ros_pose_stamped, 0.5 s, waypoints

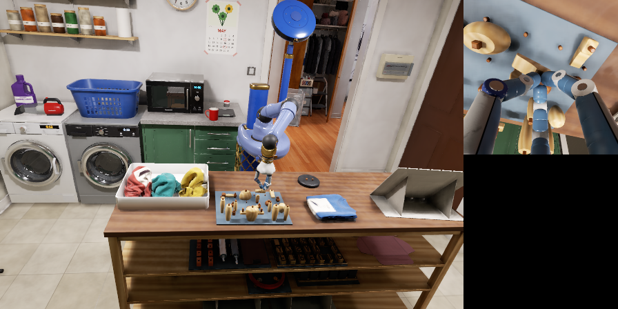R 618 -131 88, 0 0 -100, 24 97 0, 3, tips 0 -9 146, 8 4 147, -9 4 147. Base. Camera 1792 -532 860, -88 17 -44, 15 99 7
pose: {position: {x: 0.6178, y: -0.1315, z: 0.0877}, orientation: {x: 0.120, y: 0.993, z: -0.001, w: 0.002}}
gripper: {position: 0.0031}
thumb: {thumb_x: 0.0000, thumb_y: -0.0090, thumb_z: 0.1461}
index: {index_x: 0.0082, index_y: 0.0043, index_z: 0.1468}
middle: {middle_x: -0.0093, middle_y: 0.0044, middle_z: 0.1466}
base: {forward: 0.0000, left: 0.0000, turn_left: 0.000}

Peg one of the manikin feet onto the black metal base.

pose: {position: {x: 0.5555, y: -0.0085, z: 0.1078}, orientation: {x: 0.401, y: 0.916, z: 0.000, w: -0.005}}
gripper: {position: 0.0000}
thumb: {thumb_x: 0.0000, thumb_y: -0.0036, thumb_z: 0.1433}
index: {index_x: -0.0029, index_y: -0.0011, index_z: 0.1403}
middle: {middle_x: 0.0010, middle_y: -0.0006, middle_z: 0.1413}
